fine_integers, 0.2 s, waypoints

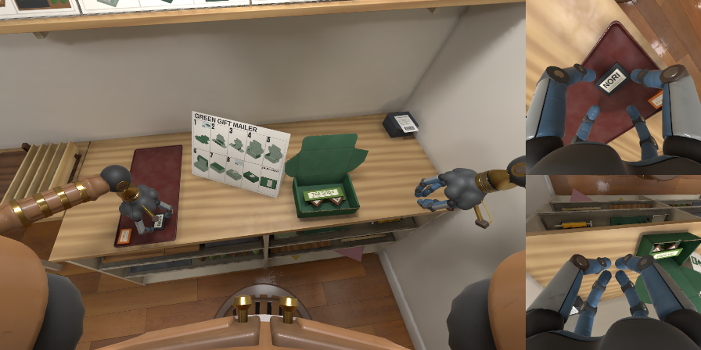R 484 -562 195, 22 28 -93, 56 75 36, 18, tips 0 -19 179, 18 0 178, 0 19 178, -19 0 179. L 453 449 60, 0 1 -100, -100 -10 0, 90, tips 0 55 178, 55 0 179, 0 -54 179, -54 0 178. Base. Head 1 57. Camera 103 1 922, 54 1 -84, 2 -100 0
48436,-56209,19531,9361,28261,5196,1834,0,-1921,17918,1841,-14,17829,12,1873,17841,-1888,15,17907,45275,44925,6007,-23217,21025,163,8990,0,5515,17846,5516,-18,17909,21,-5435,17885,-5442,-17,17847,0,0,0,201,9993

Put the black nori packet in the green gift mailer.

48487,-56208,19499,9364,28264,5208,1870,0,-1915,17917,1873,-9,17845,6,1902,17856,-1923,-38,17907,45303,44755,6008,-23283,21073,12,9024,0,5522,17844,5550,-17,17939,16,-5468,17893,-5473,-24,17854,3,14,1,198,9994
